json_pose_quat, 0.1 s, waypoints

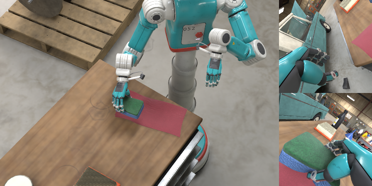R 341 -311 87, 41 17 -90, 77 -59 24, 52, tips 12 -2 82, 14 61 82, 3 60 82, -9 57 80, -19 56 71. L 338 -6 169, 16 -8 -98, -92 36 -18, 26, tips 10 -13 82, 14 -49 83, 3 -49 83, -9 -49 80, -18 -50 72. Camera 1287 -394 1522, -57 8 -82, 16 99 -1
{"right": {"position": [0.341, -0.311, 0.087], "rotation": [0.019, 0.862, 0.452, 0.227], "gripper": 0.052, "thumb": [0.012, -0.002, 0.082], "index": [0.014, 0.061, 0.082], "middle": [0.003, 0.060, 0.082], "ring": [-0.009, 0.057, 0.080], "little": [-0.019, 0.056, 0.071]}, "left": {"position": [0.338, -0.006, 0.169], "rotation": [0.045, -0.559, 0.824, -0.077], "gripper": 0.026, "thumb": [0.010, -0.013, 0.082], "index": [0.014, -0.049, 0.083], "middle": [0.003, -0.049, 0.083], "ring": [-0.009, -0.049, 0.080], "little": [-0.018, -0.050, 0.072]}}

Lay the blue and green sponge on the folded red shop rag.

{"right": {"position": [0.339, -0.283, 0.081], "rotation": [0.011, 0.846, 0.481, 0.227], "gripper": 0.036, "thumb": [0.010, 0.003, 0.082], "index": [0.014, 0.059, 0.083], "middle": [0.003, 0.059, 0.082], "ring": [-0.008, 0.055, 0.080], "little": [-0.018, 0.055, 0.072]}, "left": {"rotation": [0.046, -0.558, 0.825, -0.080], "gripper": 0.025}}
